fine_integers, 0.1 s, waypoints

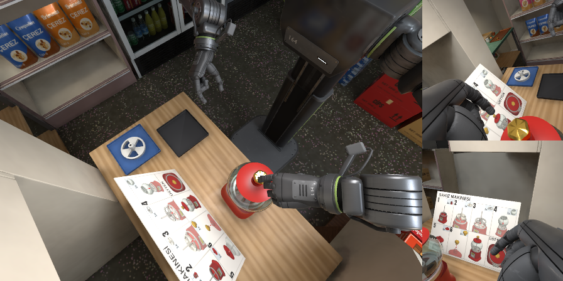R 457 -73 1194, -1 65 -76, 100 3 0, 33, tips 13 8 105, 13 71 106, 5 37 63, -9 34 56, -18 33 50. L 512 215 1216, -9 -25 -96, -75 66 -10, 32, tips 13 -9 105, 13 -71 106, 5 -37 62, -8 -34 56, -18 -33 50. Base. Camera 682 199 1667, -25 -31 -92, -77 64 -1
45725,-7346,119440,-17877,-18361,-6572,3332,1286,783,10458,1288,7079,10564,507,3671,6279,-857,3420,5565,-1763,3272,4973,51199,21514,121648,11950,-26850,2805,3236,1291,-867,10450,1290,-7057,10564,505,-3670,6232,-825,-3369,5568,-1799,-3295,5001,0,0,0

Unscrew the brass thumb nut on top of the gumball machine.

45790,-7248,119518,-17872,-18361,-6573,3371,1295,700,10459,1291,7099,10564,509,3669,6264,-864,3330,5550,-1815,3262,4936,51141,20387,121379,7804,-29176,1729,3249,1296,-819,10448,1289,-7092,10564,506,-3675,6288,-850,-3373,5619,-1710,-3257,5017,43,46,5
